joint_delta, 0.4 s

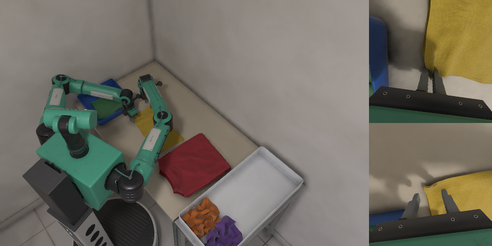R joints 85 -12 -95 42 -91 83 73, 687 146 55, 0 0 -100, -31 -95 0, 50. L joints 82 43 -98 106 -97 76 -134, 547 183 13, -2 -6 -100, -30 -95 6, 10. Torso joints 606. Base. Camera -299 -758 1543, 52 33 -79, 54 -84 0

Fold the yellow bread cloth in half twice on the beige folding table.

R500500500500500500500500 L490503504498508486493497 B500500500
